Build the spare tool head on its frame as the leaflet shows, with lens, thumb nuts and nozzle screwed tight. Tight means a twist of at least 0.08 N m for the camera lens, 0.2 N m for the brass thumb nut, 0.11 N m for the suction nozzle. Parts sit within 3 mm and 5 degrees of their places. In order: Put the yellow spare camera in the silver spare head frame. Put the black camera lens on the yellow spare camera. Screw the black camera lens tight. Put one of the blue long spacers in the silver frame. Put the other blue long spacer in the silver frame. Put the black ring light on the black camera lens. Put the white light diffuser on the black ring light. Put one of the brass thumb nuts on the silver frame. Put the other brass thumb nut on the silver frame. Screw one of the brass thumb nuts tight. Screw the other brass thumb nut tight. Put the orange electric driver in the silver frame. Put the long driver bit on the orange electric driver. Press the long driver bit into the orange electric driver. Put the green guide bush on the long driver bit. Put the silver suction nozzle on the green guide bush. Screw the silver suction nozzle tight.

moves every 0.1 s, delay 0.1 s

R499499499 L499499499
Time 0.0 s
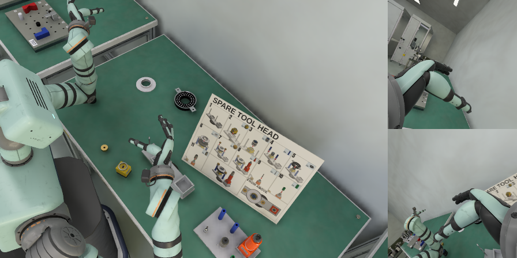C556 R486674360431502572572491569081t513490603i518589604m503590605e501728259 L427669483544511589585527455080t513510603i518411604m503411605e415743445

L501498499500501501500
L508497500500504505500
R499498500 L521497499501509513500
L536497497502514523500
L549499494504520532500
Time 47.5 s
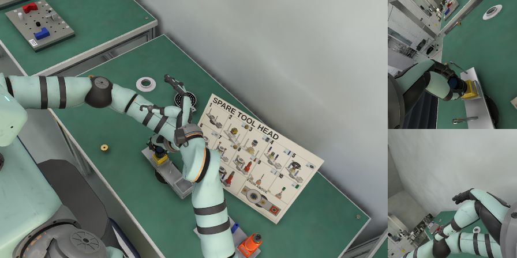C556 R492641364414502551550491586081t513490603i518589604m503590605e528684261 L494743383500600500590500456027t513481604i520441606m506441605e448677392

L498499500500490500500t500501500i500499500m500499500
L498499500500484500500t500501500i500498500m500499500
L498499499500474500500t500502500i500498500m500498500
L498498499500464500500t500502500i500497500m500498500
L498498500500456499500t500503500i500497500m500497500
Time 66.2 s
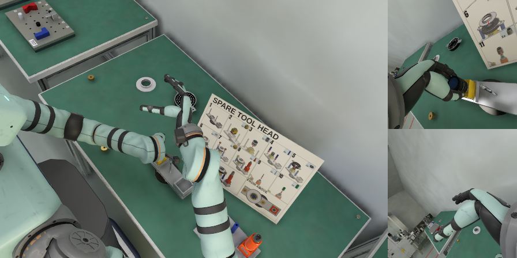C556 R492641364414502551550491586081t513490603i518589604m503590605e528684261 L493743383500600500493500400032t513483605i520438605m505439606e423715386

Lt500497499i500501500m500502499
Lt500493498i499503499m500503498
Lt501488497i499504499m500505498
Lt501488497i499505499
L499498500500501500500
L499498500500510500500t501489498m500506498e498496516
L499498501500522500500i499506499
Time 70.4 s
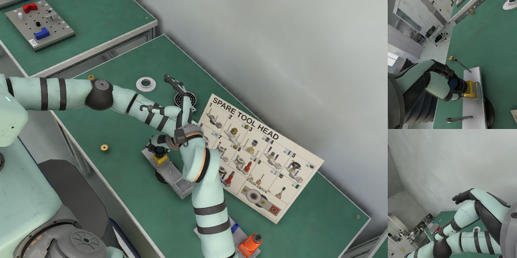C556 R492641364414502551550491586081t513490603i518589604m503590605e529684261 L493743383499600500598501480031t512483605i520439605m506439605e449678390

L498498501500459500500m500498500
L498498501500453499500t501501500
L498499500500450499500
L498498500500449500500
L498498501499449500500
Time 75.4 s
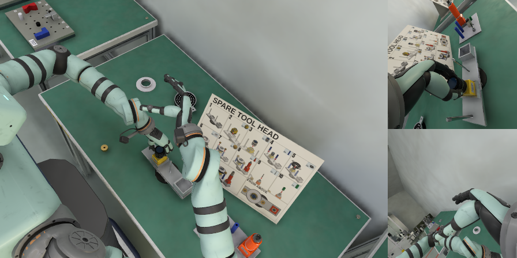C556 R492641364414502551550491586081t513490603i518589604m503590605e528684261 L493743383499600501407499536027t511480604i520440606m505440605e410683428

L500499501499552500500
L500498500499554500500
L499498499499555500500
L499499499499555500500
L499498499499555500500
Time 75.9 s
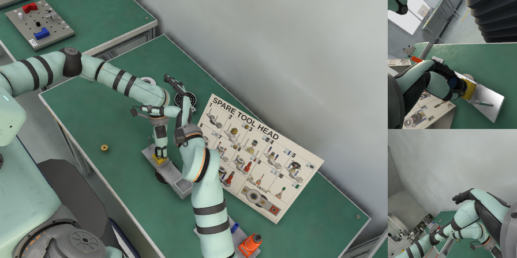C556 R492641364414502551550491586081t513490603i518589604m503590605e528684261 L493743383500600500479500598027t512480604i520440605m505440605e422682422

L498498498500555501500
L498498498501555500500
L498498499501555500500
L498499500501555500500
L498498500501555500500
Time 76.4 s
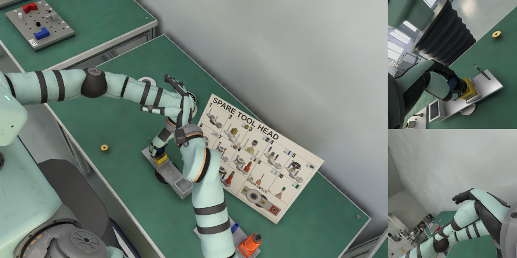C556 R492641364414502551550491586081t513490603i518589604m503590605e528684261 L493743383500600499573501569027t512481604i520441605m505440605e443680400

L498498500501555500500e513495474
L498499500501551500500
L497498500501542500500
L497498500501529500500
L498499500501513500500
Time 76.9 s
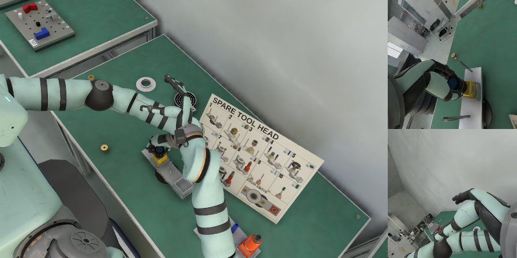C556 R492641364414502551550491586081t513490603i518589604m503590605e529684261 L493743383500600500598500481027t512481604i520441605m505441605e448679391

hold
L498498499500500500500
hold
hold
hold
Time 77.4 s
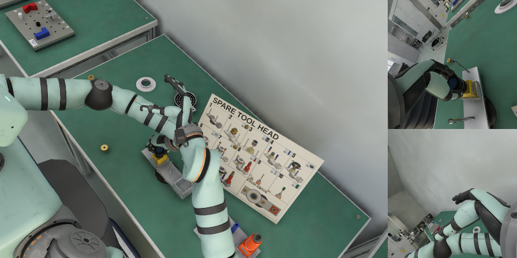C556 R492641364414502551550491586081t513490603i518589604m503590605e528684261 L493743383500600500595500470027t512481604i520441605m505441605e448679391

hold
hold
L497498500
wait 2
L498499501500499500500t501491499
L498499500500496500500t500497500i500502500m500502500
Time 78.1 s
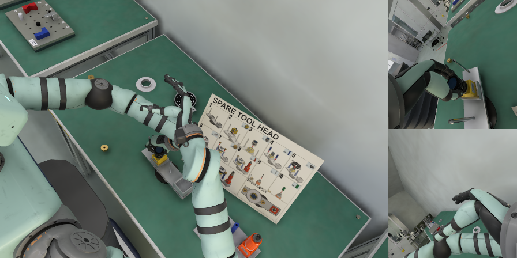C556 R492641364414502551550491586081t513490603i518589604m503590605e528684261 L493743383500600500595500470027t512481604i520441605m505441605e448679391

L499498500500490500500t500501500i500499500m500499500
L499498500500483500500i500498500m500498500
L498499500500473500500t500501500i500497500m500497500
L498498500500463500500t501502500i500497500m500497500
L498498500500455500500i500497500m500497500
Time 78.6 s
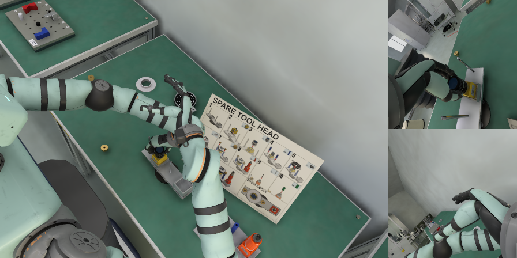C556 R492641364414502551550491586081t513490603i518589604m503590605e528684261 L493743383499600500600501504032t511483604i520439606m505439606e449678390

L498498500500449500500t501502500
L498499501500447499500t500501500
L498499501499446499500
L497498501499446499500t501500500
L498498501499446500500
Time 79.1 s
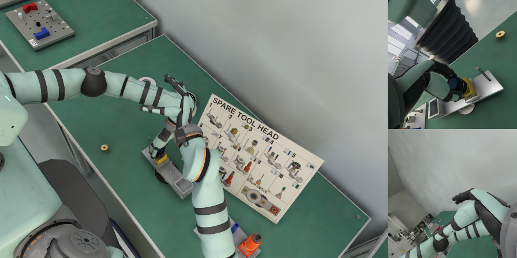C556 R492641364414502551550491586081t513490603i518589604m503590605e528684261 L493743383499600501553500585036t512485605i520436606m505436606e441680404

L498498500499446499500
L498498500500446499500
L498498500500446499500
L498499500499446499500
L498499500499448498500
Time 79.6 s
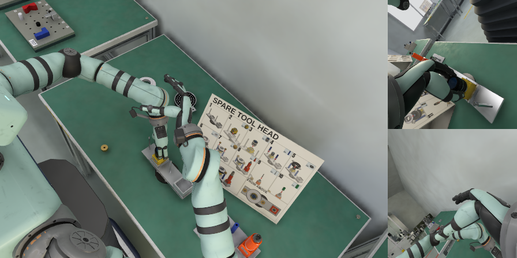C556 R492641364414502551550491586081t513490603i518589604m503590605e528684261 L493743383499600501454498589036t513485605i520436606m505436606e419683423

L498498499500450498500e482492513
L497498497500450499500e484513503
L498498497500448499500
L500497499500446498500
L500497500501445498500
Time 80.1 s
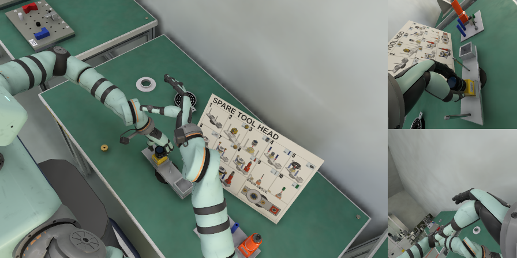C556 R492641364414502551550491586081t513490603i518589604m503590605e528684261 L493743383498600499401498511036t513485605i520436606m505436606e409686427

L500498500502445498500
L500498499502446499500
L499497499502446499500
L499497499502446499500
L499497498502453500500
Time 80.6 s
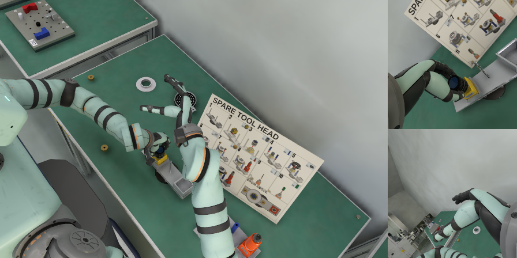C556 R492641364414502551550491586081t513490603i518589604m503590605e528684261 L493743383500600498439499421036t513485605i520436606m505436606e416704411

L498498498502464500500
L498499499502478500500
Le504503487
hold
L498498501501500500500
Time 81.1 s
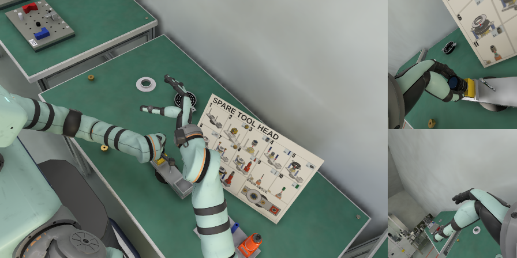C556 R492641364414502551550491586081t513490603i518589604m503590605e529684261 L493743383500600500481500402036t513485605i520436606m505436606e421716389

hold
hold
hold
hold
L499498500
L500498501
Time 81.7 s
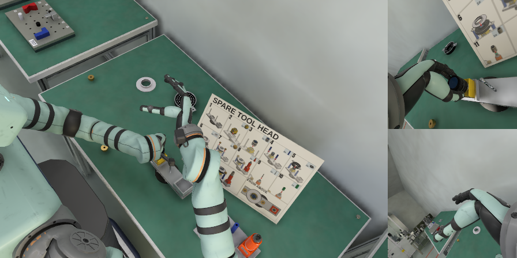C556 R492641364414502551550491586081t513490603i518589604m503590605e528684261 L493743383500600500481500402036t513485605i520436606m505436606e421715389

hold
hold
hold
Lt500495500i500505500m501505500
Li500506500m501506500
Lt500495500i500506500
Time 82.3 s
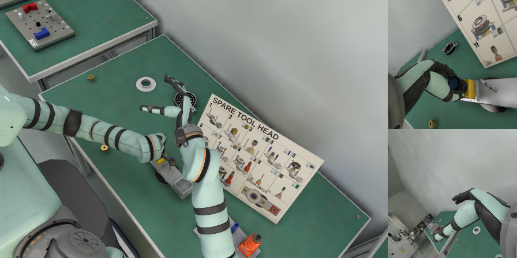C556 R492641364414502551550491586081t513490603i518589604m503590605e528684261 L493743383500600500481500402033t513484605i520438606m505438606e422715389

Lt500501500i500506500m500506500
Lt500497499i500502499m500502499
Lt500492498i499504499m499503498
Lt501486497i499504498m499504498
hold
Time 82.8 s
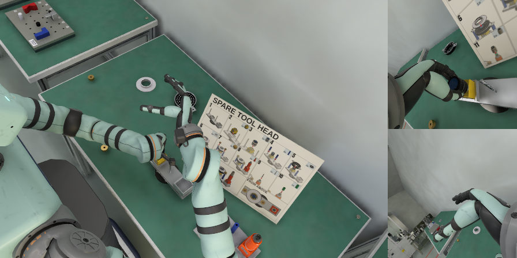C556 R492641364414502551550491586081t513490603i518589604m503590605e528684261 L493743383500600500481500402028t513482604i520441605m505441605e422715390

L499498500500503500500i499505499
L499498500500512500500t501489498
L499498500500523499500m500505498
L498498501500534500500
L498498501499541500500
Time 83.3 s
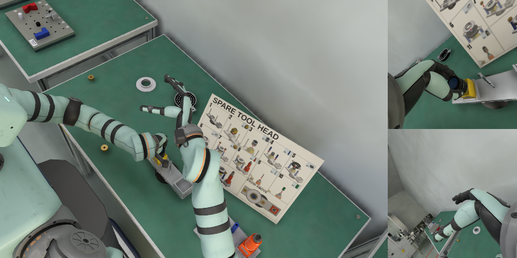C556 R492641364414502551550491586081t513490603i518589604m503590605e528684261 L493743383500600501457501410027t513481604i520441605m505441605e420712398

L499499501499544500500e486467547
L499498500499545500500
L499498500499546500500
L499499500499547500500
L499499500499547500500t499489498i500506499
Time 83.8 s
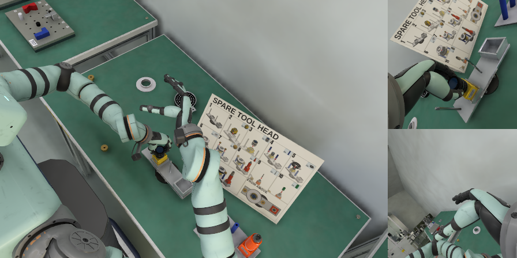C556 R492641364414502551550491586081t513490603i518589604m503590605e528684261 L493743383500600501404500471027t514481604i519441605m505441605e412696420

L499499500499543500500
L499499499499536500500
L499498499499529500500t496490498m501504499
L499498500499524500500
L499498500499518499500e506486502
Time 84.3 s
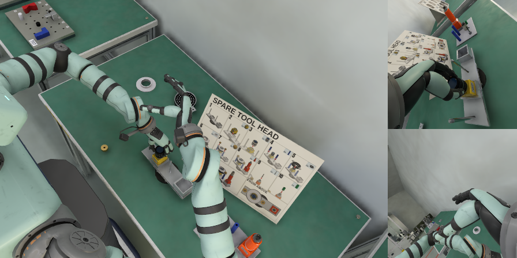C556 R492641364414502551550491586081t513490603i518589604m503590605e528684261 L493743383500600500408500538027t516481604i520441606m505441605e410683428

L500498501499510499500t494490498m501506499
hold
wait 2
Lt495487497i499506499m500507498
L498499500500501500500t496480494i499509497m499510496
L498499500500507500500t497479493i499510497m499511496
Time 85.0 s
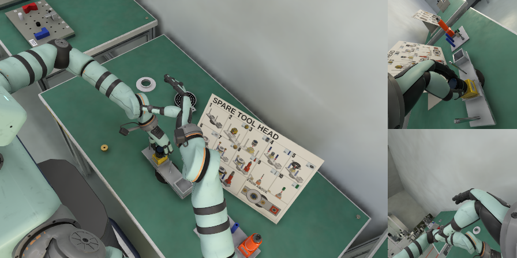C556 R492641364414502551550491586081t513490603i518589604m503590605e528684261 L494743383501600499413501550027t514481605i520442605m506441606e412679429

L498499500500513501500t497477493i499511497m499512496
L499499500500516500500t497478493m500512496
L499499500500516500500
L499499500500510500500
hold
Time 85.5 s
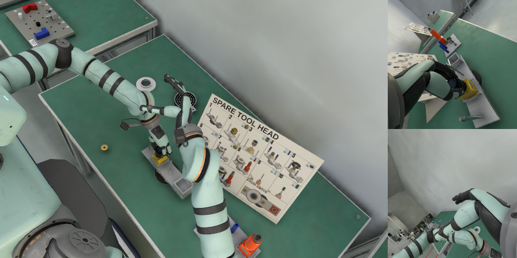C556 R492641364414502551550491586081t513490603i518589604m503590605e528684261 L493743383500600499426500567025t516480604i521443605m504441605e413678428

Lt493479493
hold
L499499500501502500500
L499499500501508500500
L499498500500514500500t491479493
L499498500499517500500
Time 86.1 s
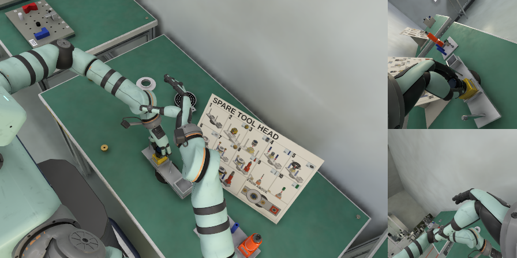C556 R492641364414502551550491586081t513490603i518589604m503590605e528684261 L493743383500600500431500572025t516480604i521443605m504441605e414679428

L500499500500517500500
L500499501500517500500
L500499501500516500500t491480493i499506498m501513495
L501499501500510499500
L502499501i499503499
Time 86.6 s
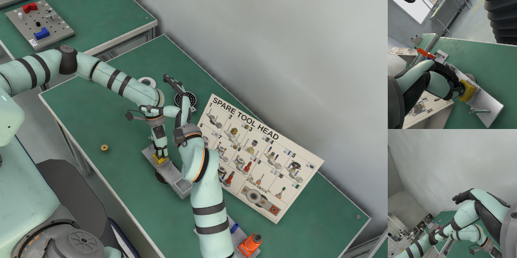C556 R491641364414502551550491586081t513490603i518589604m503590605e528684261 L493743382500600500455500589020t516477604i520448604m505441606e418681425

L502499501500501500500
hold
hold
L502499501500505500500
L502499501500509500500
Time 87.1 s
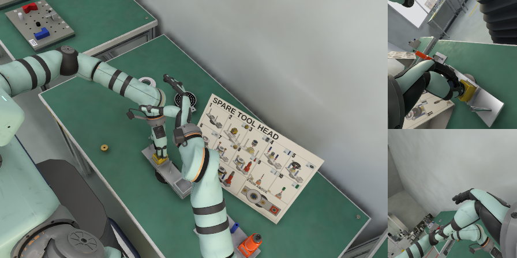C556 R491641364414502551550491586081t513490603i518589604m503590605e528684261 L493743382500600499458501591020t516477604i520448604m507441605e418682425

L502499501500511499500
L502499501500510499500
L502499500500506500500
L503499500
hold
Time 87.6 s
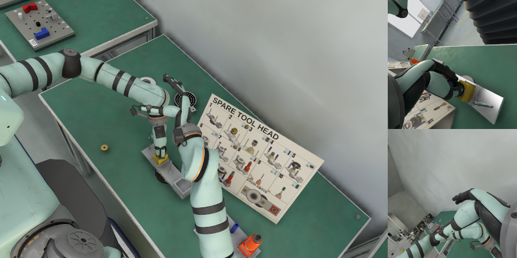C556 R491641364414502551550491586081t513490603i518589604m503590605e528684261 L492743383500600499472501596018t517475603i519448604m507442605e420683423

hold
Lt494492498i500501500m499507498
L503498500t500501500i500501500m500501500
Li500499500m500499500
L502498501t499501500i500498500m500498500
Lt498501500i500497500m500498500
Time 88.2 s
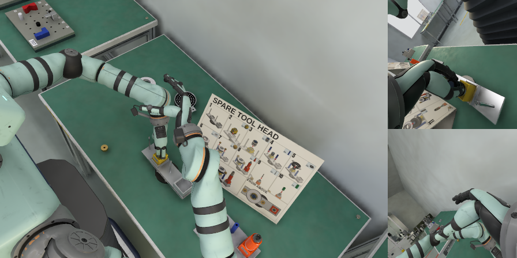C556 R492641364414502551550491586081t513490603i518589604m503590605e528684261 L493743382500600499472501596021t519477604i520447604m507440606e421682422

L500497500t497502500i500497500m500497500
L500494500t495510500i500489500m499492499
L500490500t493511500i500487500m499493499
L499484499t493512500i500489501m499496500
L498480499t497505501i500496501
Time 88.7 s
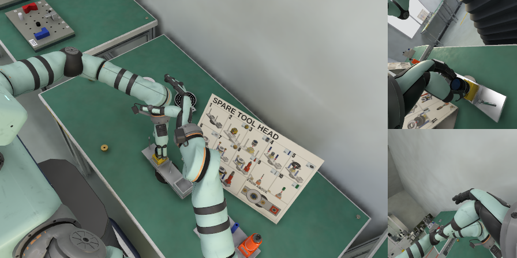C556 R492641364414502551550491586081t513490603i518589604m503590605e528684261 L494740383500600499472501596040t514487604i520435604m506432605e421681423

L498483500t499500501
L499488500m499501500
hold
hold
hold
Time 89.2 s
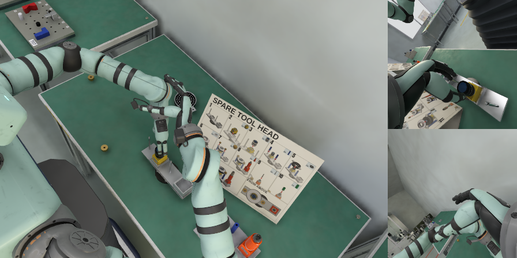C556 R492641364414502551550491586081t513490603i518589604m503590605e528684261 L494734383500600499472501596043t512489605i520433605m505433605e421677425

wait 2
Ri499500500m500494500
Ri497500500m500472495
Ri496500500m501453477
Ri496500500m502455463
Rm502473465
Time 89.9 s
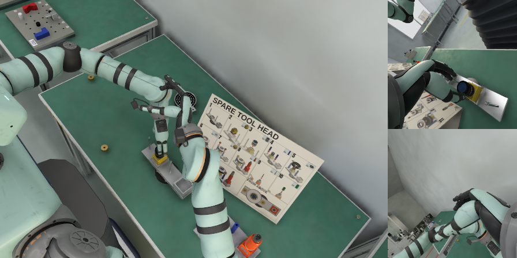C556 R492641364414502551550491586069t513490603i515589604m503553594e528684261 L494734383500600499472501596043t512489605i520433605m505433605e421678425

hold
hold
Rm500500495
hold
R499498500500500502500
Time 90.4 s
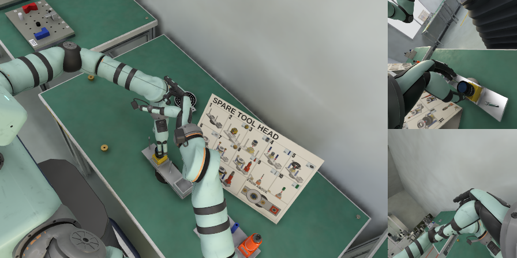C556 R492641364414502551550491586060t513489603i513588604m505537564e528684261 L494734383500600499472501596043t512489605i520433605m505433605e421678425

R500496499499499508500e500501499
R501493497498498516500e499501497
R504490495497497524500e498502495
R507487494496496532500e497503494
R513486494494495540500e497503492
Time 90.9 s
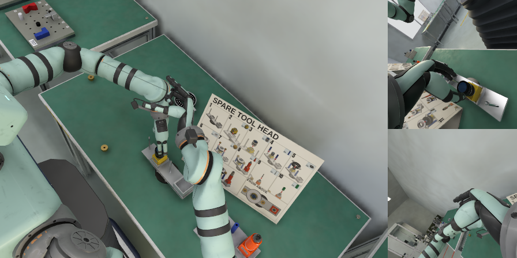C556 R494637362415478548547510588060t513489603i513588604m505537563e528684259 L494734383500600499472501596043t512489605i520433605m505433605e421678425

R520485494494494548500e497502490
R527486493493493556500e496503489
R535489493493492562500e495503488
R544496493494491568500e494503487
R551505493495491573500
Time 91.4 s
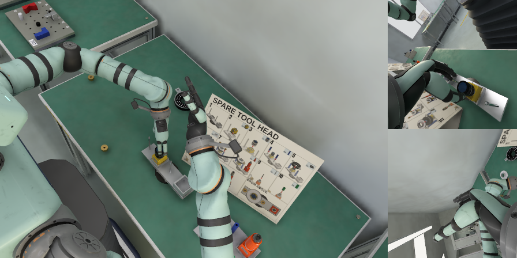C556 R512629359466419548500551586060t513489603i513588604m505537563e526685253 L494734383500600499472501596043t512489605i520433605m505433605e421678425

R556515492496491577500
R558527491499492581500 L498498500
R556539490502495583500e494498484
R550550487504498583500e494496483
R542558483507501582500e493497484
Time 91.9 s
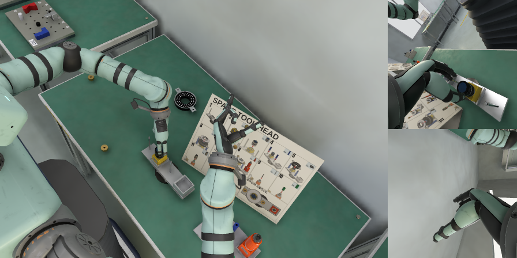C556 R547645355572457555438497578060t513489603i513588604m505537562e522685244 L493734383500600499472501596043t512489605i520433605m505433605e421678425

R533563481510505581500e493497485
R523565478511510578500e493495486
R513564476511514573500e494495487
R504560475511518568500e495495488
R498554475510521562500e495496489
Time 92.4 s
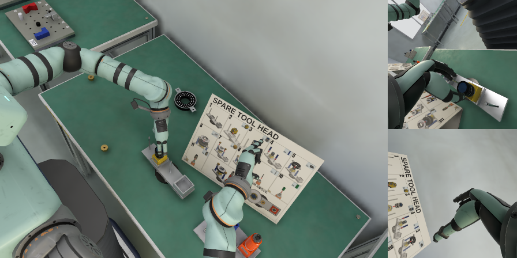C556 R561684343562564546514434574060t513489603i513588604m505537562e518684235 L493734383500600499472501596043t512489605i520433605m505433605e421677425

R493547475508522554500e496493492 L499498500
R489540476506522547500e496494492
R488533478504521540500e497495494
R488526482502519533500
R489520485501516526500
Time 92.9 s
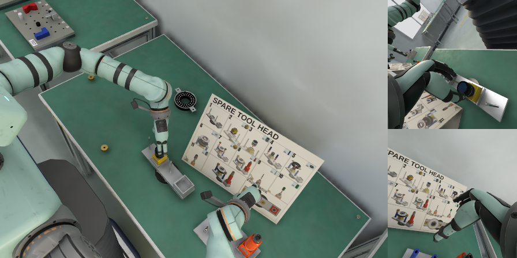C556 R555709330503591542586476545060t513489603i513588604m505537562e515682229 L493734383500600499472501596043t512489605i520433605m505433605e421677425

R490514489501512519500
R493507493500508512500
R496502496499504506500
hold
R498499500500500500500
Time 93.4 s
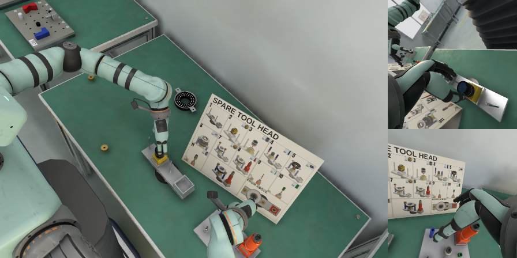C556 R552715325487589543596500529060t513489603i513588604m505537562e514680228 L493734383500600499472501596043t512489605i520433605m505433605e421677425

hold
hold
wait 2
R498496501
hold
R498497500
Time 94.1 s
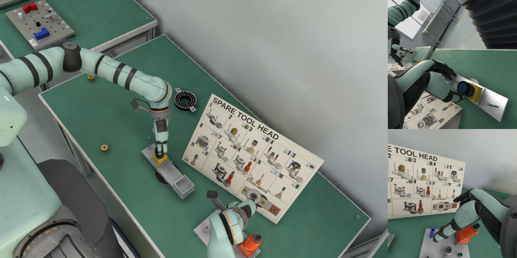C556 R552715326487589543596500529060t513489603i513588604m505537562e514680228 L493734383500600499472501596043t512489605i520433605m505433605e421677425

hold
hold
R498503500t500501500i500499500 L498493500
R498508499t500506501i500493501 L498486500
R499516498t500512501i500488501 L499477500e502484504
R499524497t500515501i500490500 L499471501
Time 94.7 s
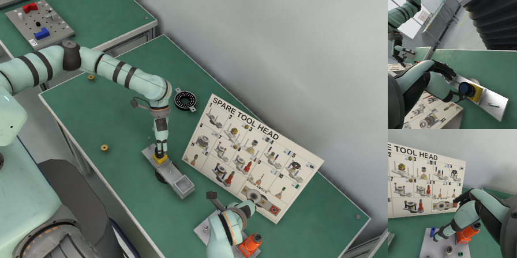C556 R551717325487589543596500530057t513491604i513584605m505537562e514681228 L493731383500600499472501596043t512489605i520433605m505433605e420676425

R500532497t500513500 L498473502500499500500
R500537497t500512500i500494499 L496478505499496500500
R498534500t500513500i500490500 L492485511498492500500
R497528504t500513500i500489500 L489490517496487500500
R497518505i500489500 L486493520495484499500
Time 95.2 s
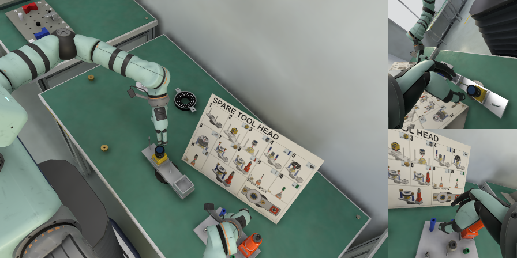C556 R552735324486589543595500530031t513510605i513570606m505537562e509692228 L492719385500600498466502594043t512489605i520433605m505433605e417668429

R497509505t501510498i501490498m500500499 L485495521495483499500
R498503502t500498500i500497500m500499500 L486496522496483499500
Rt500499500i500498500 L486497522496483498500
Rt501514497i502484496m500500499 L486498521496483498500
R499498500t499500500i499499500m500501500 L486498521496483498500
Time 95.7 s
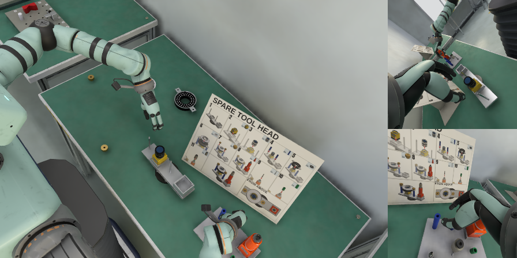C556 R551741326487589543596500530016t513519604i513559605m505536562e508697230 L485717396505599491438510578043t512489605i520433605m505433605e400668436

Rt500508498i500492498m500500499 L486499521496483498500
Rt499493502i498509502m500500501 L485499521496483497500e470495505
L486499521496482497500
L486499521496482497500
Rt500498500 L486499521497483496500
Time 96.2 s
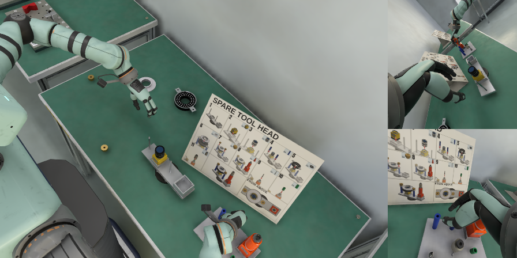C556 R551741326487589543596500530011t513522604i513556605m505537562e508697230 L478717408513598486417519552043t512489605i520433605m505433605e383666439

L486500521498483496500
L486499520498482497500
L486499520497482496500
R499499500 L486499520498483496500
L486499520499483496500
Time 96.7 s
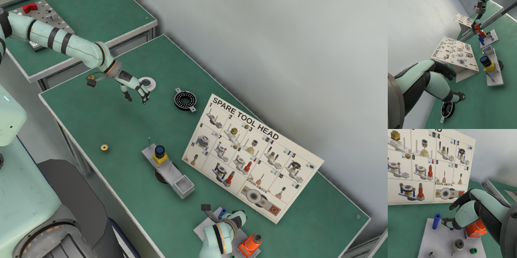C556 R551740326487589543596500530015t513520604i513558605m505537562e508697230 L471717419525596488406527521043t512489605i520433605m505433605e369661438

L486499519499483496500
L486499519499483495500
L486499519499482495500
L486499519499482495500
L487499520500482495500
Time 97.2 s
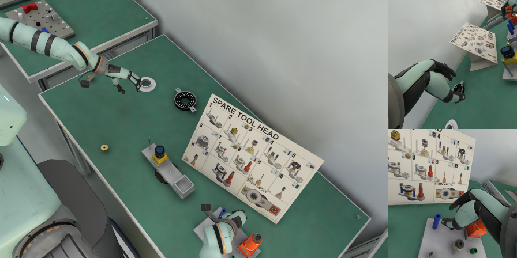C556 R551741326487589543596500530015t513520604i513558605m505537562e508697231 L464717430536593495407535489043t512489605i520433605m505433605e356664435

L487500520501483496500
L488500518501484496500
L490499516501485496500
L492499512501488497500
L494499508501493498500
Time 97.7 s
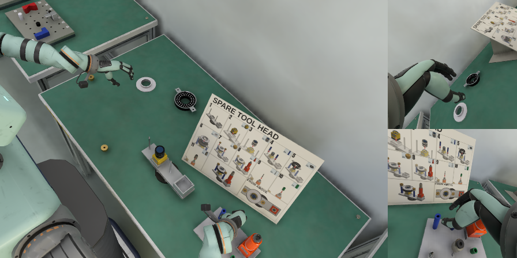C556 R551741326487589543596500530015t513520604i513558605m505537562e508697231 L457717441543590507418542462043t512489605i520433605m505433605e346674429

L497499503500497499500
hold
hold
hold
hold
R500499498 L500499498
